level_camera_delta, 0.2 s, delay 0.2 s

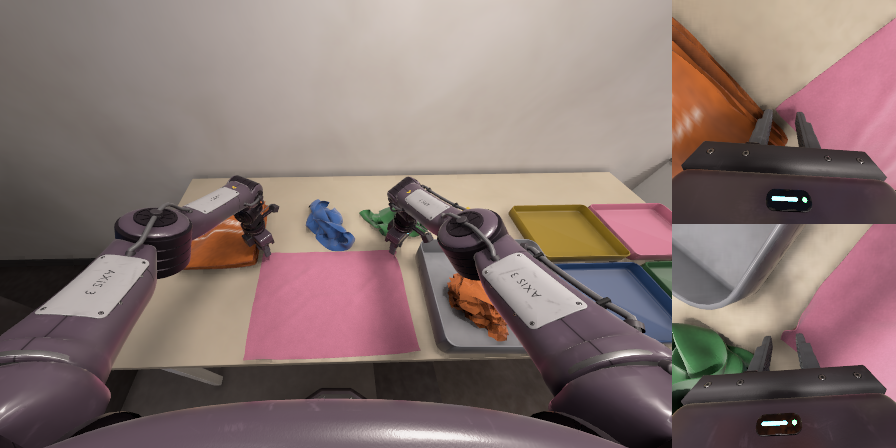R 216 722 488, 0 100 -1, -69 0 -73, 34. L -257 718 475, 0 100 0, 73 0 -68, 33. Base. Head 0 50. Camera 756, 0 77 64, 100 0 0

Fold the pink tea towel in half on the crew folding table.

R499521498500500500500 L501524498500500500501 B500500500
